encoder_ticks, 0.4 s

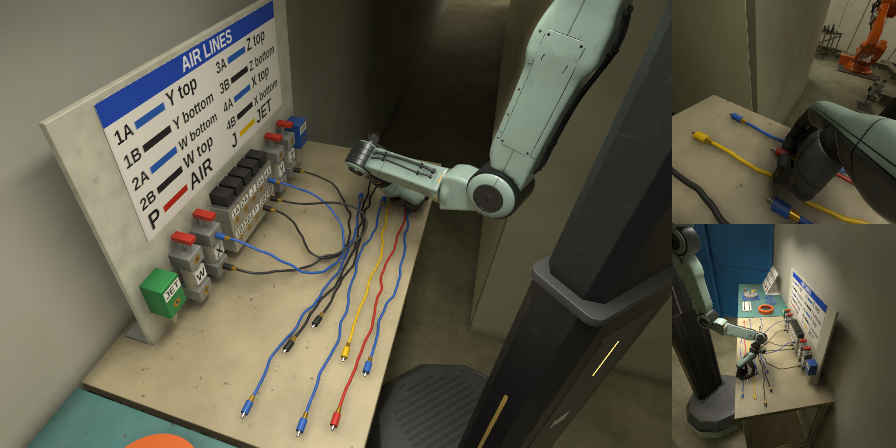R joints -19 0 84 -38 -104 156, 444 -43 2, 35 -26 -90, -64 -76 -3, 0, tips 22 44 128, 24 69 131, 8 52 79, -14 49 71. Torso joints 822. Base. Camera -316 602 762, 66 -36 -66, -48 -88 0
1830,2046,3000,1619,868,3821,0,22,44,128,24,69,131,8,52,79,-14,49,71,822,0,0,2048

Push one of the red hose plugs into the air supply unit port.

1819,2044,3086,1585,860,3685,0,25,65,116,29,49,118,8,53,76,-14,51,67,822,0,0,2048
